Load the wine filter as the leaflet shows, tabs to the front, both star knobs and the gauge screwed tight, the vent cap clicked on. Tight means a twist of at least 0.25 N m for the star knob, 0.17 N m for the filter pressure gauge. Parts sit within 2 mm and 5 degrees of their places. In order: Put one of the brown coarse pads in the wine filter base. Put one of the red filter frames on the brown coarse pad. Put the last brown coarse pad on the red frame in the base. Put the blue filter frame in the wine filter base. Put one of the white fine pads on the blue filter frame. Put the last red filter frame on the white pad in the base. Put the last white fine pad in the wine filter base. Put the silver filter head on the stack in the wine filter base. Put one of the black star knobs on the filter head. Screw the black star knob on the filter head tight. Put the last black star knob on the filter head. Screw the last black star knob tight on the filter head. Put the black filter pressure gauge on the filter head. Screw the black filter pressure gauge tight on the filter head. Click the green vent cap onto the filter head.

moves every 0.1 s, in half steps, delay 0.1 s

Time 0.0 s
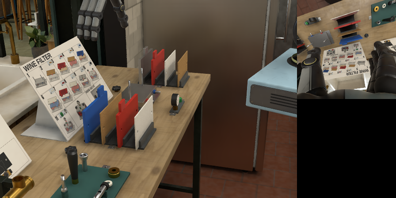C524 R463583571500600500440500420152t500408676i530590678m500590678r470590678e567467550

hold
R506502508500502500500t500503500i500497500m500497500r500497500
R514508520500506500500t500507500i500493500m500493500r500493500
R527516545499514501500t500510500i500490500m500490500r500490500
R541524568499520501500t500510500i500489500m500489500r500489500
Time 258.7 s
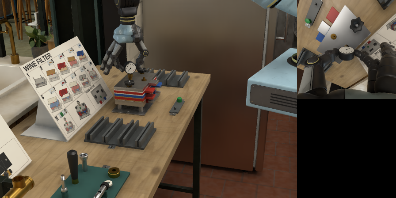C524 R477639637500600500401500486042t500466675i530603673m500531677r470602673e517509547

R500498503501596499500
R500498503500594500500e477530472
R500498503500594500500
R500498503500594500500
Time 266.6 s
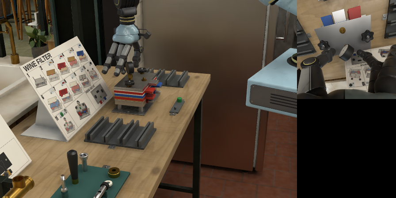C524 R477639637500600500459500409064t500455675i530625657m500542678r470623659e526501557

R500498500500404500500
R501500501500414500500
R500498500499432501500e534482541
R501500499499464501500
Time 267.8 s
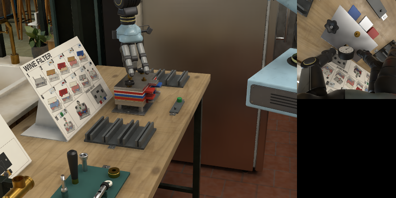C524 R478639636499600500532500405060t500457676i530625657m500541678r470622659e533496566

Rt500505500m500495500
Rt500505500m500495500
Rm500495500
Rt500505500m500495500
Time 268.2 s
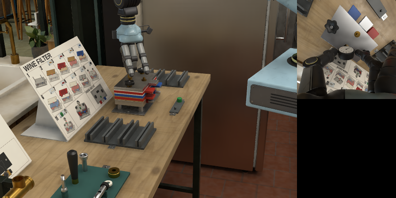C524 R478639636499600500532500405049t500462676i530625657m500535678r470622660e533496566

Rt500499500m500495500
Rt500499500m500499500
Rt500509498i500498501m500486496r500501499
Rt500522494i500495504m500469489r500498502
Rt500533488i500493506m500455479r500494505
R500500500500510500500i500492506r500492506
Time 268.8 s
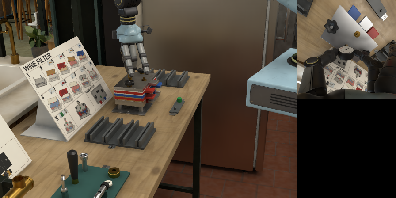C524 R478639636499600500532500405043t500465675i530621660m500531677r470619662e533497566

R500498500500540500500t500532489i500492506m500455479r500492506
R500498500500570500500i500492506r500494504
R500498500500590500500i500492505r500498502
R500498500500598500500i500492505e469518462
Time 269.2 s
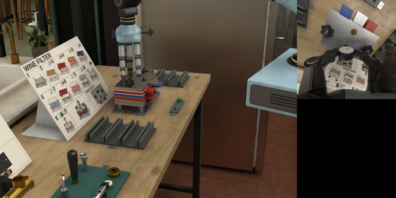C524 R477639637499600500491500400042t500465675i530611667m500531677r470607671e530498562

R500498500500602500500i500492505r500501499
R500498500500602500500i500492505
R500498500500602500500i500492505r500497502e468522464
R500498500500600500500i500492504r500496502
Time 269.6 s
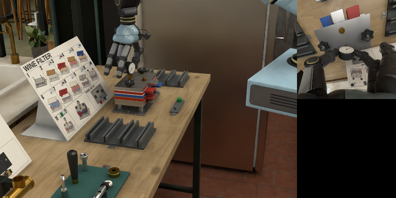C524 R477639637499600500427499432042t500466675i530602673m500531677r470607670e524502555

R500498500500598500500
R500498500500596500500e471528466
R500498500499598499500i500497501r500496502
R500498500500598500500
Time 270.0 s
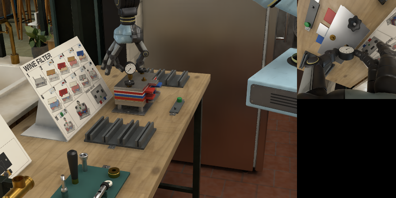C524 R477639637500600500400500494042t500465675i530596676m500531677r470603673e518508548

R501498501500598500500r500495502e474530472
R501498501500596500500
R500498503500596500500r500497501e474532472
R501498501500594500500r500496502
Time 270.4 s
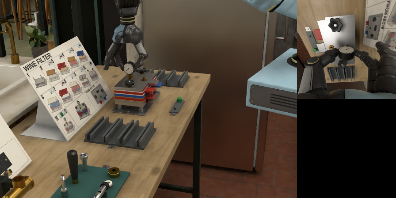C524 R477639637500600500419500559042t500465675i530594676m500531677r470598675e513514542

R501498501500594500500e477532474
R501498501500594500500
R501498501500594500500e480532477
R501498501500594500500
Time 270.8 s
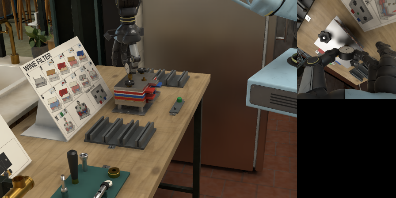C524 R477639637499600500473500596042t500465675i530594676m500531677r470595677e509520537

R501498501500594500500e482532478
R501498501500594500500
R501498501500592500500e485532481
R501498501500592500500
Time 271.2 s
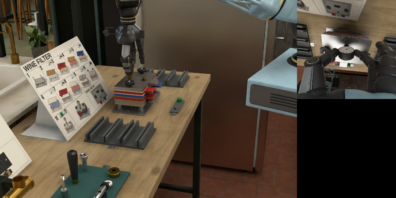C524 R477639637499600500539501592042t500465675i530594676m500531677r470594677e505526533

R503498503500590500500e485532484
R503498503500590500500
R503498503500590500500
R503498503500592500500e489528485
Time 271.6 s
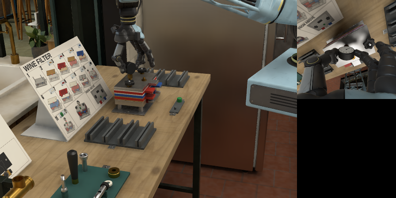C524 R477639636499600500586501551042t500465675i530594676m500531677r470594677e503532530

R503498503500592500500
R503498503500590500500e489530485
R503498503500588500500
R503498503500588500500e491528489
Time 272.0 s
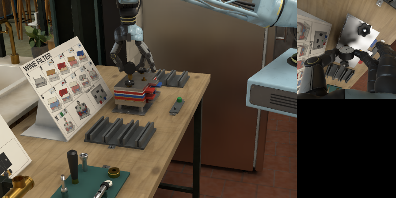C524 R477639636499600500599501489042t500465675i530594676m500531677r470594677e500538528

R503498503500588500500
R503498503500588500500e493524493
R503498503500588500500
R503498503500586500500e493524493
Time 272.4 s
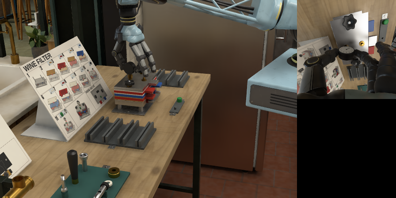C524 R477639636499600500574501433042t500466675i530594676m500531677r470594677e499543526

R503498503500582500500
R503498503500564500500
R503498503500534500500
hold
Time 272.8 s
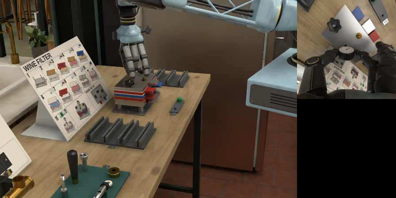C524 R477639636499600500538501408042t500466675i530594676m500531677r470594677e498546525

hold
Rt500523492m500464486
Rt500508498m500487497
Rt500499500m500500501
Rm500501500
Rt500499500
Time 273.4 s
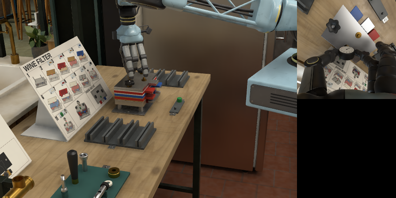C524 R477639637499600500538501408047t500464675i530594676m500534678r470594677e498546525

Rt500499500
Rt500497500m500501499
Rt500493500i500510495m500506499r500510495
Rt500491500i500519489m500509499r500517491
Rt500494500i500520489m500508500r500523486
Ri500519487m500504500r500519487
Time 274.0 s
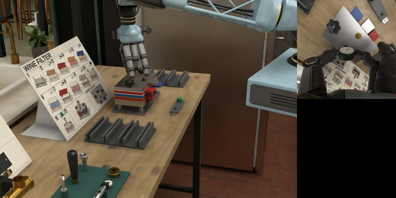C524 R478639637499600500538501408060t500458675i530606670m500541677r470606671e498546525

Ri500512491m500501501r500512490
R500500500500494500500i500509493r500508493e499506499
R500500500500468500500
R501500499500440500500i500503497r500504497e503490503
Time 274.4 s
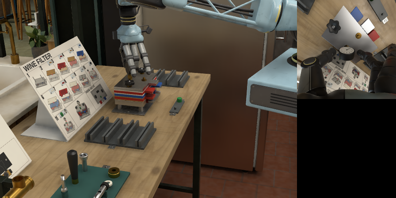C524 R478639637499600500542501409064t500456675i530623659m500543678r470622659e498546525

R503498500500422500500
R501500501500416500500i500501499e506480505
R499498501500414500500i500505496
R500500500500412500500i500505496e507478507
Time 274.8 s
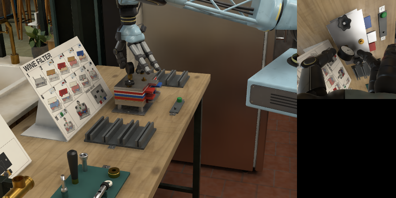C524 R478639637499600500583501444064t500456675i530621660m500543678r470625657e499542527

R500498500500410500500
R501500501500410500500e508476509
R500500503500412500500
R501500501500412500500e509474508
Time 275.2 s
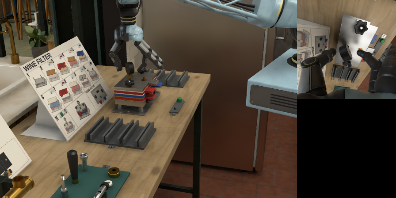C524 R478639637499600500600501505064t500456675i530624658m500543678r470625657e501536529

R500500500500410500500
R499498499500410500500e510474509
R500498500500412500500
R500500500500412500500e512474511
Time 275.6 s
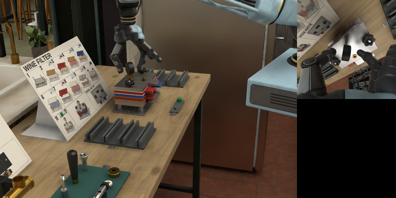C524 R478639637499600500577501563064t500456675i530624658m500543678r470625657e503531532

R500498500501410501500
R500500500500410500500e514472515
R500498500500410500500
R500500500500408500500e514474518
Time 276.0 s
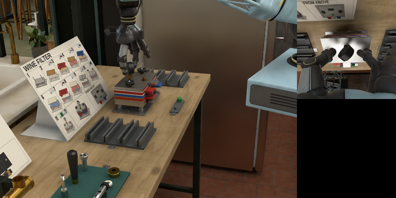C524 R478639637499600500525500597064t500456675i530624658m500543678r470625657e506525535

R500498500500412500500
R500500500500420500500
R497500500500446500500e510484509
R501500501500476500500
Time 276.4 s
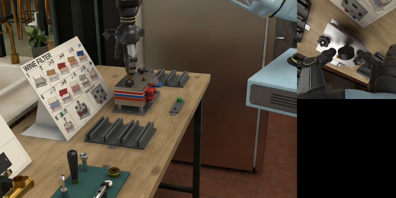C524 R477639637499600500466500594064t500456675i530624658m500543678r470625657e509519538

hold
hold
hold
Rt500502501i500501499m500497500
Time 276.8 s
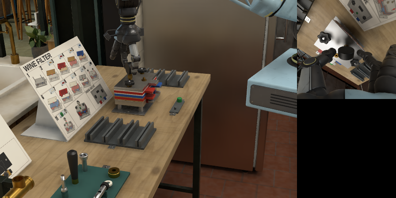C524 R477639637499600500461500592064t500456675i530624658m500543678r470625657e509520538

Rt500504501m500495500
Rt500505500m500495500
Rt500505500m500495500
Rt500505500m500495500
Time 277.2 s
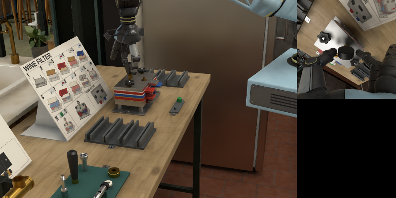C524 R477639637499600500461500592055t500460676i530623659m500538678r470625657e509520538

Rt500505500m500495500
Rt500505500m500494500
Rt500500499m500495500
Rt500499500m500495500
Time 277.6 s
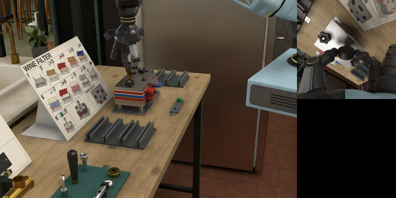C524 R477639637499600500461500592047t500462676i530623659m500532679r470625657e509520538

Rt500510498i500501499m500487496r500499501
Rt500523494i500498502m500470489r500495504
Rt500534488i500494505m500456479r500492507
R500498500500504500500i500491507m500455479r500492506
R500498500500516500500t500533488i500491507m500454478r500492506
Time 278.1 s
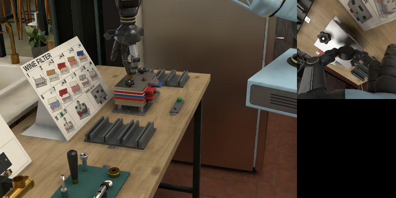C524 R477640637499600500462500593042t500465675i530616664m500530678r470618662e509520538

R499498501500530500500i500494505r500492506
R499498501500542500500i500497502r500492505
R499498501500550500500r500492505e489518485
R499498501500562500500i500498501r500492505
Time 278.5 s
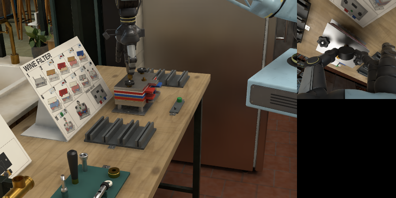C524 R478640637499600500488500599042t500465675i530609670m500530678r470608669e508522537

R499498501500566500500i500497502r500492505
R500498503500556500500i500497502r500492505e491518486
R500498503500542500500i500496502r500494503
R500496503500532500500i500498501r500497501
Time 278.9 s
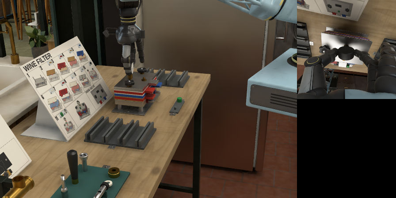C524 R478640637499600500526500597042t500465675i530605672m500530678r470600675e506526534

R500496503500524500500
R500496503500516500500i500497501r500498501
R500498503500510500500r500496501
hold
